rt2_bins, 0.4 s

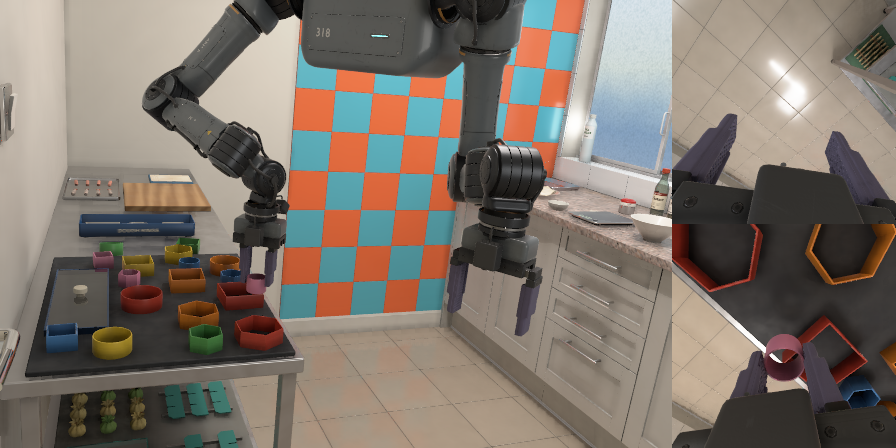R 225 -82 86, 0 0 -100, 43 -90 0, 40. L 274 421 190, 0 0 -100, 0 -100 0, 94. Base. Camera 1080 726 524, -78 -57 -26, -61 79 9

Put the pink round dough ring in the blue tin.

0 111 63 138 129 127 100 156 128 128 128 128 128 128 0 128 128 128
